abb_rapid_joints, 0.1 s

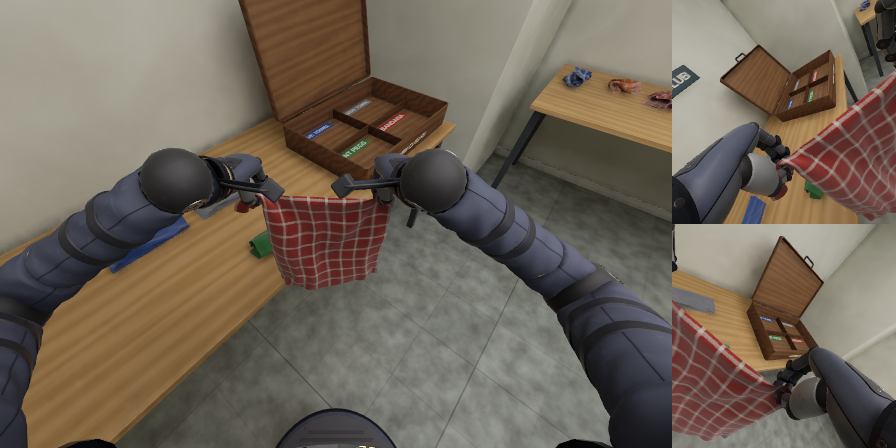R joints 52 28 -50 127 22 -104 56, 514 -89 360, 21 0 -98, 97 7 21, 0, tips 16 42 123, 24 54 125, 6 54 124, -10 43 56, -22 42 51. L joints 51 43 -46 131 33 -93 53, 512 154 361, 21 0 -98, -97 13 -21, 0, tips 16 -42 122, 23 -55 124, 6 -53 123, -10 -43 56, -22 -41 51. Torso joints 834. Base. Head 0 50. Camera 129 0 741, 64 0 -77, 0 -100 0
T_ROB_R: MoveAbsJ [52.2,28.1,-49.8,127.2,22.1,-103.6,55.6], vmax, fine, tool0;
T_ROB_R: g_MoveTo 0.0;
T_ROB_R: Set_thumb [15.7,41.7,122.6];
T_ROB_R: Set_index [23.9,53.8,124.6];
T_ROB_R: Set_middle [5.7,53.7,123.9];
T_ROB_R: Set_ring [-9.9,42.8,55.8];
T_ROB_R: Set_little [-21.8,41.8,50.7];
T_ROB_L: MoveAbsJ [51.4,43.5,-46.4,131.1,32.6,-93.1,52.7], vmax, fine, tool0;
T_ROB_L: g_MoveTo 0.0;
T_ROB_L: Set_thumb [15.9,-42.1,121.9];
T_ROB_L: Set_index [22.9,-55.1,124.5];
T_ROB_L: Set_middle [5.7,-53.1,123.3];
T_ROB_L: Set_ring [-9.8,-42.9,56.3];
T_ROB_L: Set_little [-21.8,-41.3,51.5];
Set_torso [833.8];
Set_base [0.0,0.0,0.0];
Set_head [0.0,50.0];

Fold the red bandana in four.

T_ROB_R: MoveAbsJ [52.2,28.1,-49.8,127.9,22.1,-104.2,55.8], vmax, fine, tool0;
T_ROB_R: Set_thumb [16.5,49.3,119.7];
T_ROB_R: Set_index [22.7,49.2,122.8];
T_ROB_R: Set_middle [5.6,50.6,123.1];
T_ROB_R: Set_ring [-10.1,43.1,55.7];
T_ROB_R: Set_little [-21.2,41.3,51.3];
T_ROB_L: MoveAbsJ [51.3,43.6,-46.3,131.9,32.7,-93.6,53.0], vmax, fine, tool0;
T_ROB_L: Set_thumb [16.5,-47.7,119.9];
T_ROB_L: Set_index [22.0,-50.2,122.6];
T_ROB_L: Set_middle [5.6,-51.6,122.6];
T_ROB_L: Set_ring [-9.9,-42.4,56.7];
T_ROB_L: Set_little [-21.5,-41.3,51.4];
Set_base [40.6,0.0,0.0];
Set_head [0.0,50.1];
